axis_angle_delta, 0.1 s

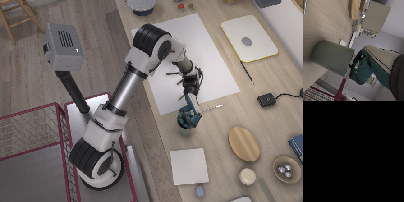R 634 -15 106, -82 -48 -31, 51 -86 0, 0, tips 18 35 106, 20 51 108, 6 44 64, -10 42 57. Camera 437 -449 1153, 9 49 -87, 96 -28 -6

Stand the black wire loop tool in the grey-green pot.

position: 0.0 0.1 0.0; gripper: 0.0; thumb: 0.0 0.0 0.0; index: 0.0 0.0 0.0; middle: 0.0 0.0 0.0; ring: 0.0 -0.1 0.0
